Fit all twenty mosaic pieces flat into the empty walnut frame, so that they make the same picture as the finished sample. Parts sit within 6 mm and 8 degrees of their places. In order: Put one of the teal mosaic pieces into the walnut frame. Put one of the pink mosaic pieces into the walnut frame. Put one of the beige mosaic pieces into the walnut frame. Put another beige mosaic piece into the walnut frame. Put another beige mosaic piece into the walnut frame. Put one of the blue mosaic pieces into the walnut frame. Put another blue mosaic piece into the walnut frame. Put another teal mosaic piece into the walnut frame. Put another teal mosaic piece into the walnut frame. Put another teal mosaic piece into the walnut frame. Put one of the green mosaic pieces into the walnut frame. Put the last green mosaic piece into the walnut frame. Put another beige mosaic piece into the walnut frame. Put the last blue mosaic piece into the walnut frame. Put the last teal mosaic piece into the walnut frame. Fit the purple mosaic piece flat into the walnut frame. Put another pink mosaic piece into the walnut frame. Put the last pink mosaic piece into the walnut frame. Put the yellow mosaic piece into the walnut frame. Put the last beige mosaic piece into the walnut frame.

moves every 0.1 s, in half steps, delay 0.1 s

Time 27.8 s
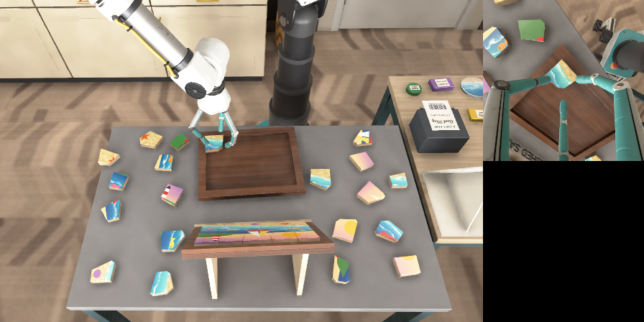C556 R487713413500600500592500539058t500464699i530517699m470518699e427573420

R612494460500476500500i503502500
R615498460500476500500t500498500m498501500
R615498460499476499500
R613498459499476499500
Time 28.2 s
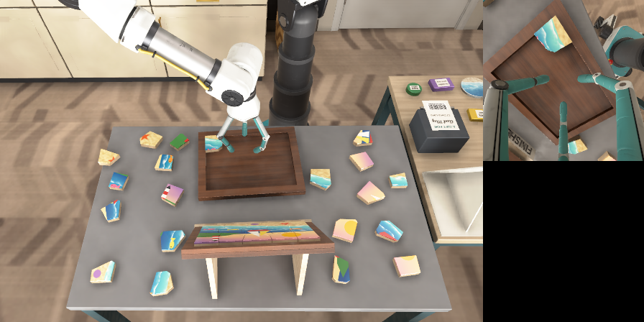C556 R504713407500600500586500550063t500462699i533519699m467519699e426599416

R613498459497476500500t500499500i501501500m499501500
R613498459499476501500
R613498459499476501500
R613498459500476500500
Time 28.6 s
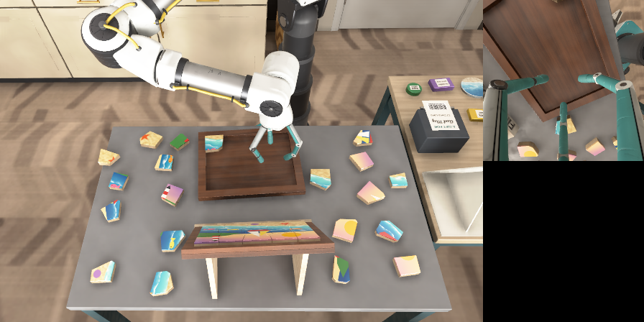C556 R524713400500600501578500563065t500461699i533520699m467520699e437630411

R612498457497476500500
R609502460497476500500
R602508465497478500500
R584520472500482500500
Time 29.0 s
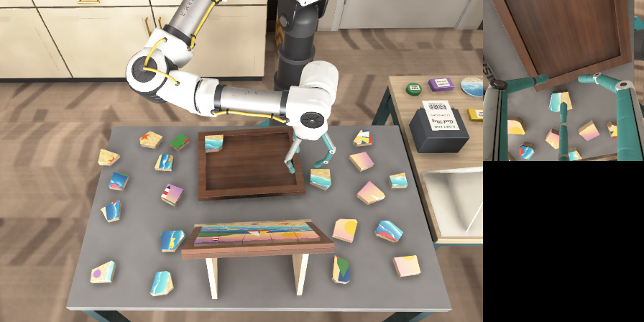C556 R543714392500600500568500573065t500461699i533520699m466520699e456646404

R564528478499486499500
R543528486499490499500
R528522491
R514512497
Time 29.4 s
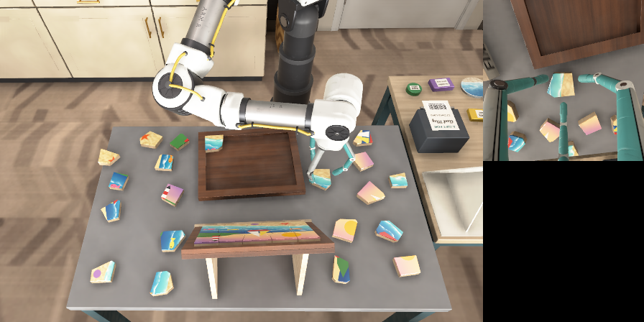C556 R552718389500600500563500578065t500461699i533520699m466520699e465652402

hold
hold
hold
hold
hold
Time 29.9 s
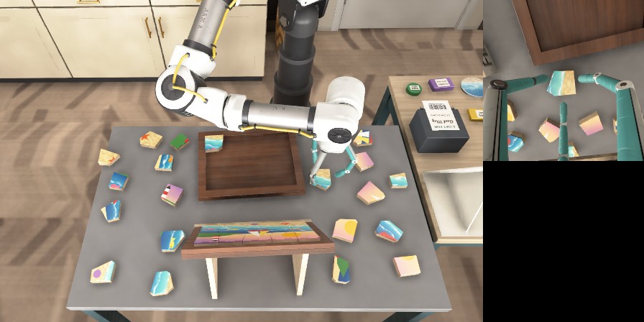C556 R553719389501600500563500578065t500461699i533520699m466520699e465652402

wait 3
R497500503500498500500
R497504503
R497510503500496500500
R499514501
R499516501
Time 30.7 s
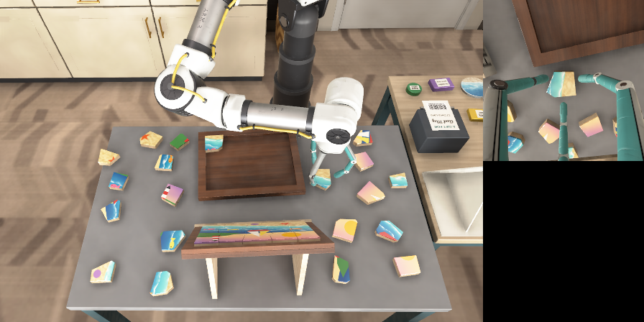C556 R552721389501600500561500579065t500461699i533520699m466520699e465652403

R500514503
R500512503
R502508504
hold
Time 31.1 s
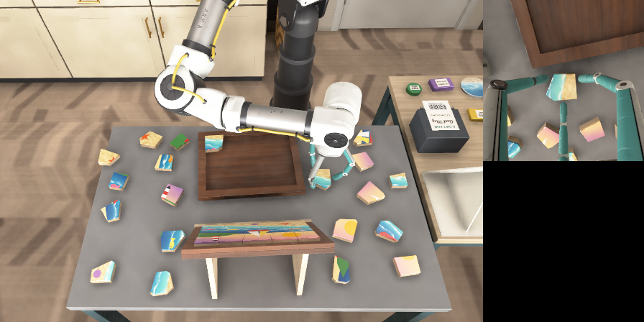C556 R552723388501600500561500579065t500461699i533520699m466520699e465653403

hold
hold
Rt500504500i496498500m504497500
hold
Rt500504500i496498500m504497500
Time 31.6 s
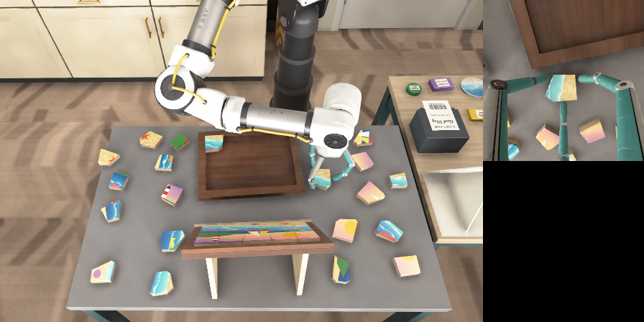C556 R552724389501600500561500579060t500463699i531519699m468518699e465653403

Rt500504500i497498500m504498500
Rt500499500i501500500m501500500
Rt500504499i495496499m506497499
Rt500508499i489494498m511494498
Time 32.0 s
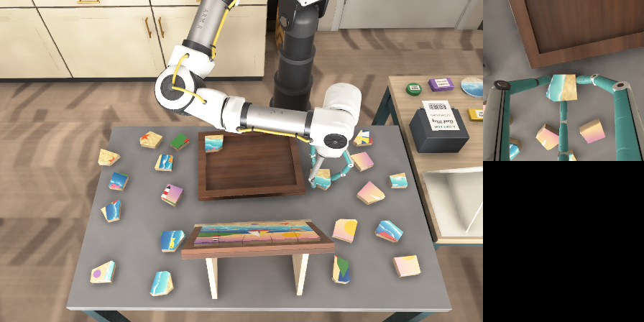C556 R552724389501600500561500579053t500466699i529517699m472516699e465653403

Rt500512498i486492497m514492497
hold
Rt500510498i488492497
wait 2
R501488501
R500476503
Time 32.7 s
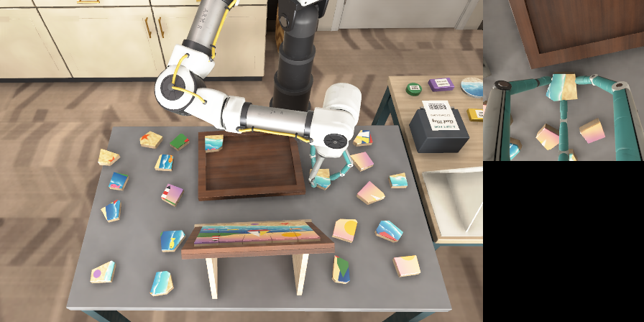C556 R552723389501600500561500579050t500468699i527516699m474516699e465653403

R496460504
R489452509
R472448515
R451452525499498501500
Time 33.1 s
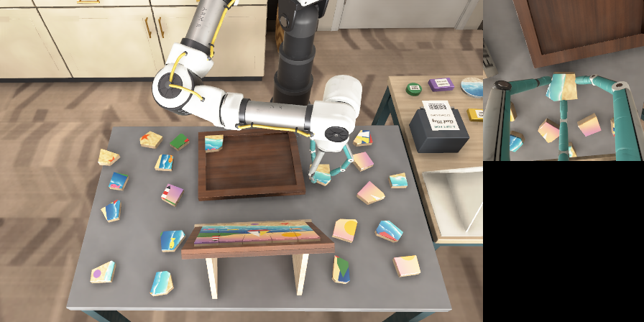C556 R551716389501600500561500579050t500468699i527516699m474516699e463650402

R427464539
R409476549500496500500
R398488555m511492497
R394494557501496501500
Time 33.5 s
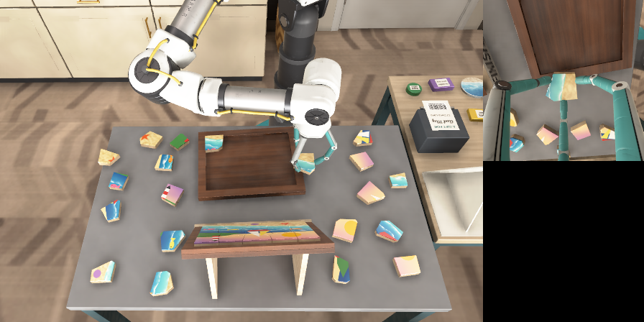C556 R533712398501600499560500580050t500468699i527516699m474515699e447640407

R395496555501496501500
R397496554
R397496554501496501500
R394496557
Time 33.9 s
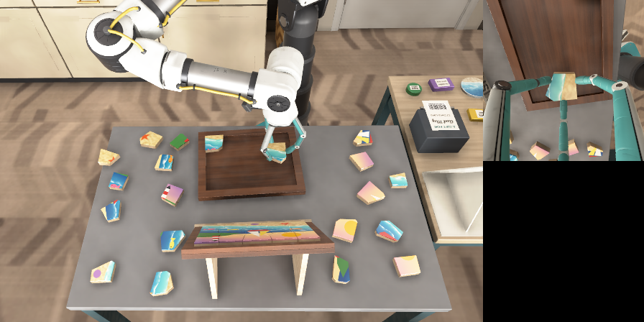C556 R517712405500600499558500581050t500468699i527516699m474515699e431618413

R395498558500496500500
R397500557
R411510551501496499500e495358523
R429518540e500406517
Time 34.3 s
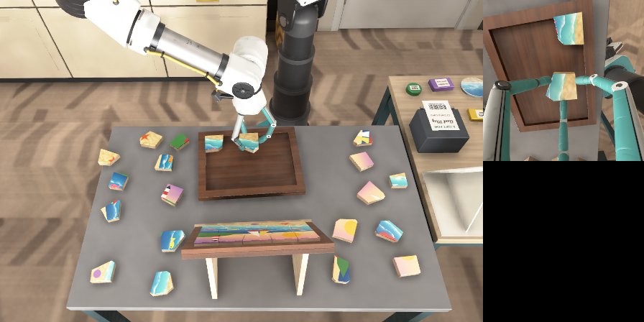C556 R498712414500600499556501583050t500468699i527516699m474515699e426589417

R451522528
R467518521
R482510513
hold
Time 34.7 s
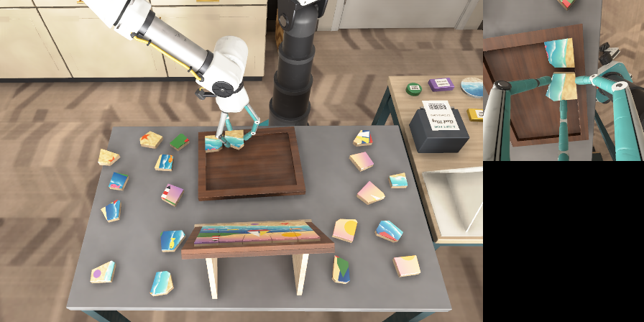C556 R491716418501600500556500583050t500468699i527516699m474515699e426582418

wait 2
Ri489491497m511492497
hold
R501500501
hold
R503500503
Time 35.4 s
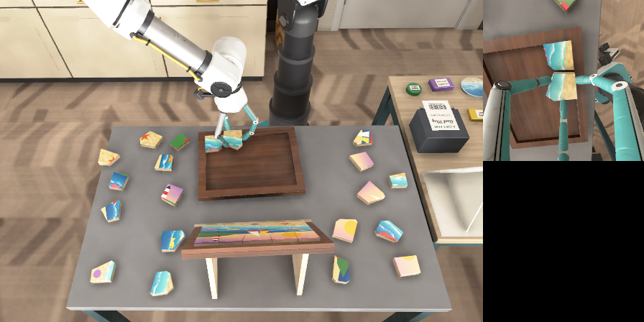C556 R491716418501600500556500583050t500468699i527516699m474515699e426582418

R503498503
hold
hold
R499500501
R499502501
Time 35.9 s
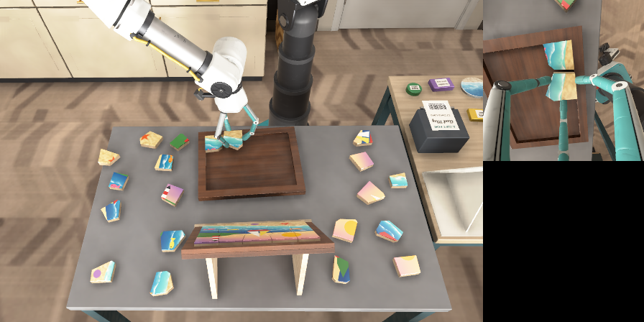C556 R491716418501600500556500583050t500468699i527516699m474515699e426583418

R499506501
R501510501
R501512501
R502512504
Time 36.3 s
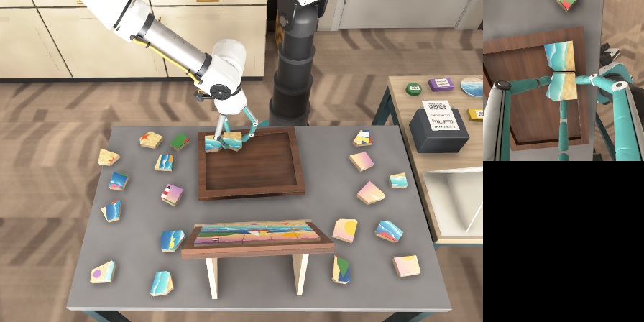C556 R491718418501600500556500583050t500468699i527516699m474515699e426584418

R502510504
R502510504
R500506503
R499502504
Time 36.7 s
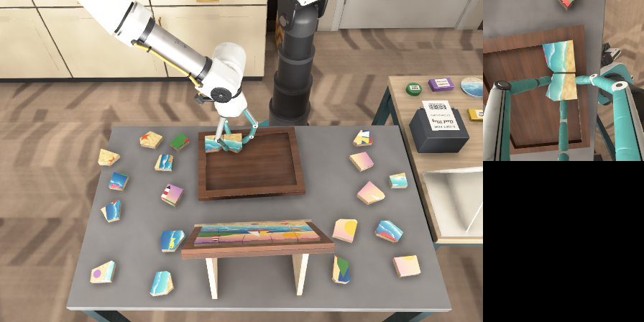C556 R491720418501600500556500583050t500468699i527516699m474515699e426586418

R499500504
hold
hold
R500498506500498500500
hold
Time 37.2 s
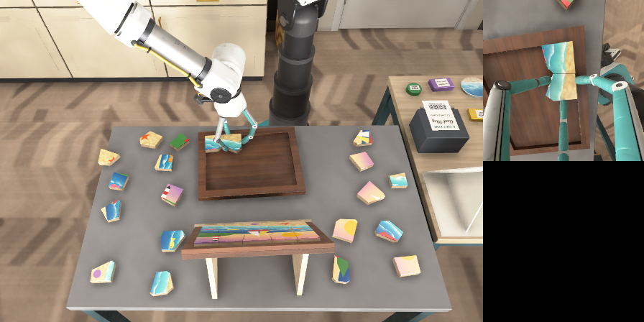C556 R490720418501600500556500583049t500468699i527516699m474515699e426586418

R500498506
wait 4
R500498506
hold
hold
hold
Rt500505499i495495499m506496499
Rt500501500i500501500m501500500
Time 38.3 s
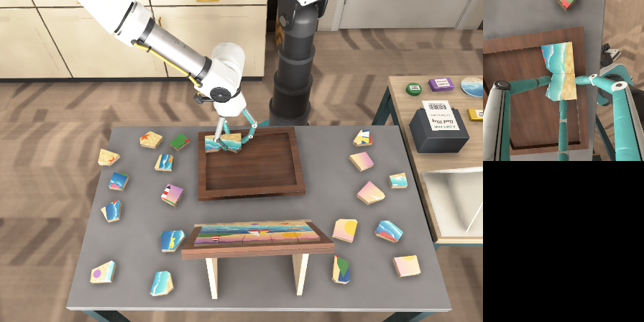C556 R490720419501600500555500584052t500466699i527516699m472515700e426586418

Rt500499500i501501500m499501500
R500498503t500499500i502501500m499501500
Rt500498500i502501500m499501500
Ri502501500m499501500
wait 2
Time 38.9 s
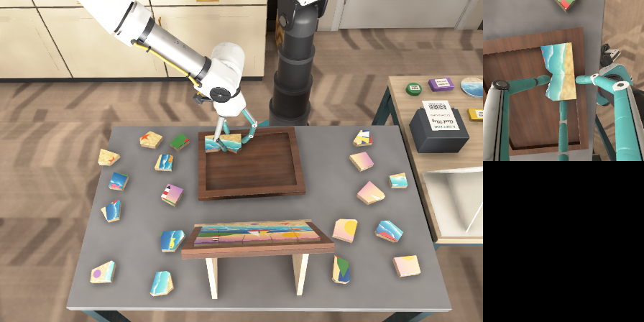C556 R490720419501600500555500584057t500464699i530517699m470517700e426586418

Ri501500500m498501500
Ri502501500
Rm498501500
Ri501501501
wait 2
R502488504
R499478501499498501500i501500500
R493466490499492501500
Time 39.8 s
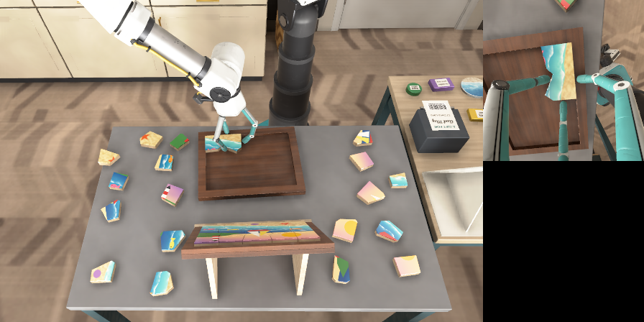C556 R490719419501600500555500584059t500464699i531518700m469518700e426584418

R484462479500484500500
R472466463500472500500
R459476450500462500500i499500500
R452486443500456500500
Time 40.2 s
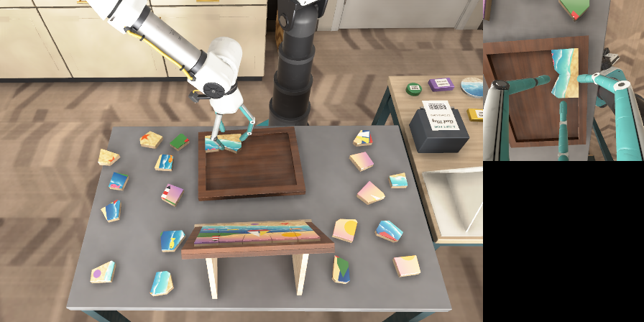C556 R486714414500600500545500589059t500464699i532518700m469518700e428573419

R449494441500456500500
R452496440500456500500
R452498440500454500500
R453498439499454499500
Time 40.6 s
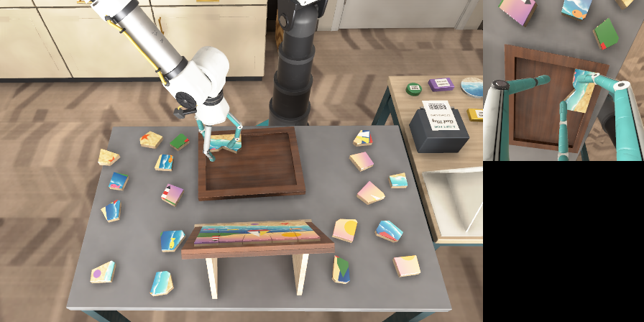C556 R477713403500600500520500598059t500464699i531518700m469518699e430566420

R452498440499454499500i499499500m501500500
R452498440499454499500
R452498440500454500500
R452498440500454500500
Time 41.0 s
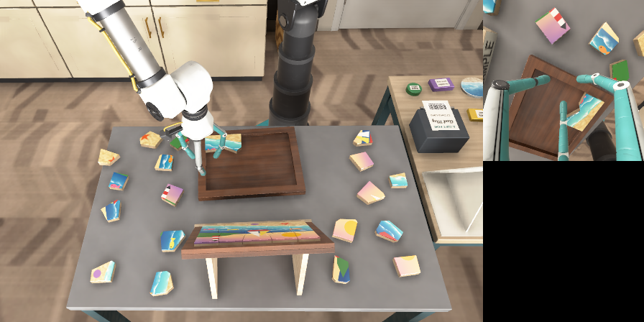C556 R469713392501600500492500600058t500464699i530517700m469518700e430565421

R452498440500454500500
R450498439497454500500
R452498440497454500500
R450498442497454500500t500501500
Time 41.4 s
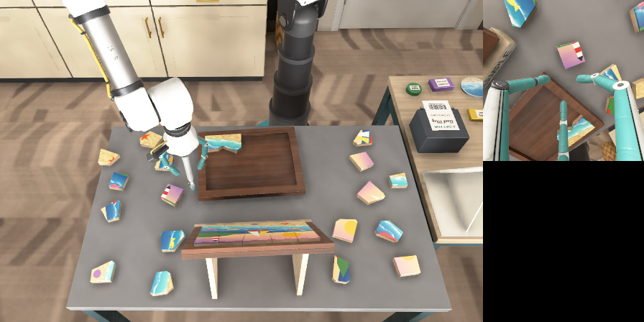C556 R459713379501600501461500592058t500464699i530517700m469518700e428568422

R450498442500454500500
R450498442500454500500
R452498440500456500500
R452498440499456501500
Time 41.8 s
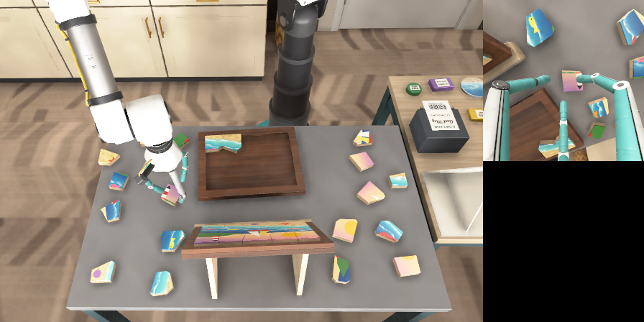C556 R450713368501600501438500578057t500465699i530517700m469518700e425573423

R455496440499454501500
R453496439499454501500
R453494439497454500500i499499500m501499500
R452496440499456499500i499500500
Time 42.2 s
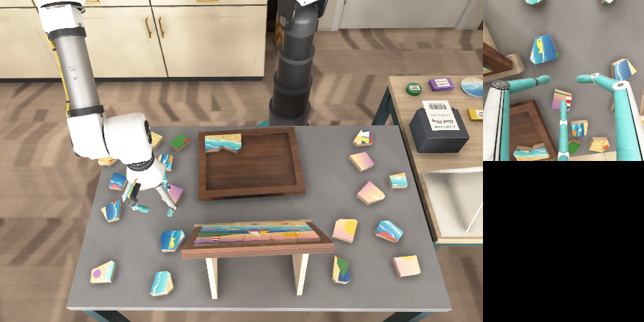C556 R443713358500600501421499561057t500465699i530517700m470518700e424580422

R452498440500456500500
R452498440499454501500
R452498440499454501500
R450494439499454501500
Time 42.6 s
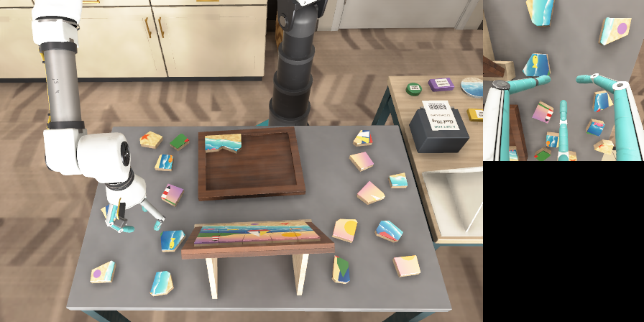C556 R433713345500600501406500534056t500465699i529517700m470517700e424589420

R452494438499456501500
R450496439499456501500
R450498442499454501500
R450504442499454501500
